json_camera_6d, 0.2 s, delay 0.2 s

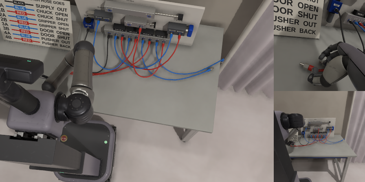R -424 -116 1589, -34 -12 93, 71 -68 17, 13, tips 14 21 90, 14 58 91, 5 36 62, -9 34 55. Base. Camera 2281, -2 -30 -95
{"arm": {"position": [-0.424, -0.116, 1.589], "rotation": [-0.615, -0.721, -0.318, 0.712, -0.681, 0.167], "gripper": 0.013, "thumb": [0.014, 0.021, 0.090], "index": [0.014, 0.058, 0.091], "middle": [0.005, 0.036, 0.062], "ring": [-0.009, 0.034, 0.055]}, "base": [0.000, 0.000, 0.000]}

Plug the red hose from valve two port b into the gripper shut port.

{"arm": {"position": [-0.426, -0.113, 1.591], "rotation": [-0.618, -0.720, -0.315, 0.709, -0.684, 0.172], "gripper": 0.014, "thumb": [0.014, 0.021, 0.090], "index": [0.014, 0.057, 0.091], "middle": [0.005, 0.037, 0.062], "ring": [-0.009, 0.034, 0.055]}, "base": [0.000, 0.000, 0.000]}
